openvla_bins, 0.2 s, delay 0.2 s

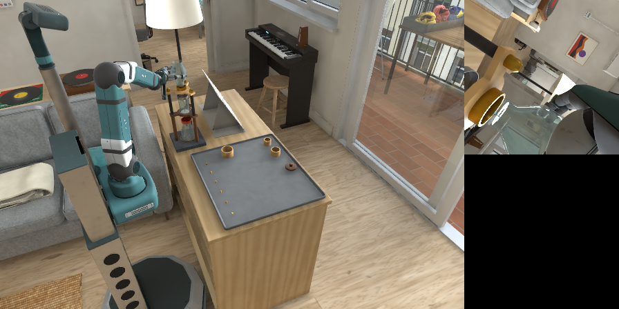R -269 -412 1635, 74 -25 62, -66 -46 60, 76, tips 16 2 125, 22 94 126, 5 93 126. Base. Camera 1094, -4 -79 -62

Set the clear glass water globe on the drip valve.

129 129 129 127 128 128 163 128 128 128 128 128 128 128 128 128 128 128 128
